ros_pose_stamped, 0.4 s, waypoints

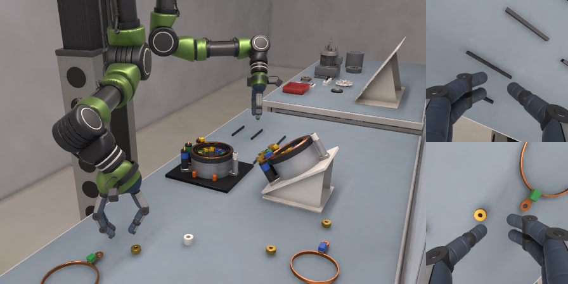R 181 -490 862, -1 -7 -100, -92 -39 3, 26, tips 0 -22 146, 12 21 147, -12 22 147. L 362 258 892, 0 0 -100, 22 -98 0, 26, tips 0 22 146, 12 -21 147, -12 -21 147. Base. Camera 548 -1153 1365, -22 90 -38, 97 24 0
right_pose: {position: {x: 0.1805, y: -0.4897, z: 0.8621}, orientation: {x: 0.834, y: -0.551, z: 0.016, w: 0.030}}
right_gripper: {position: 0.0261}
right_thumb: {thumb_x: 0.0000, thumb_y: -0.0218, thumb_z: 0.1457}
right_index: {index_x: 0.0115, index_y: 0.0211, index_z: 0.1467}
right_middle: {middle_x: -0.0115, middle_y: 0.0216, middle_z: 0.1470}
left_pose: {position: {x: 0.3620, y: 0.2584, z: 0.8924}, orientation: {x: 0.994, y: 0.109, z: 0.000, w: 0.002}}
left_gripper: {position: 0.0258}
left_thumb: {thumb_x: 0.0000, thumb_y: 0.0221, thumb_z: 0.1455}
left_index: {index_x: 0.0115, index_y: -0.0208, index_z: 0.1467}
left_middle: {middle_x: -0.0115, middle_y: -0.0206, middle_z: 0.1466}
base: {forward: 0.0000, left: 0.0000, turn_left: 0.000}

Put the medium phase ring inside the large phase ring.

right_pose: {position: {x: 0.1391, y: -0.5399, z: 0.8626}, orientation: {x: 0.640, y: -0.768, z: 0.002, w: 0.004}}
right_gripper: {position: 0.0263}
right_thumb: {thumb_x: 0.0000, thumb_y: -0.0216, thumb_z: 0.1456}
right_index: {index_x: 0.0115, index_y: 0.0212, index_z: 0.1466}
right_middle: {middle_x: -0.0115, middle_y: 0.0215, middle_z: 0.1471}
left_pose: {position: {x: 0.3620, y: 0.2585, z: 0.8924}, orientation: {x: 0.994, y: 0.109, z: 0.000, w: 0.001}}
left_gripper: {position: 0.0257}
left_index: {index_x: 0.0115, index_y: -0.0209, index_z: 0.1471}
left_middle: {middle_x: -0.0115, middle_y: -0.0207, middle_z: 0.1472}
base: {forward: 0.0001, left: 0.0000, turn_left: 0.000}
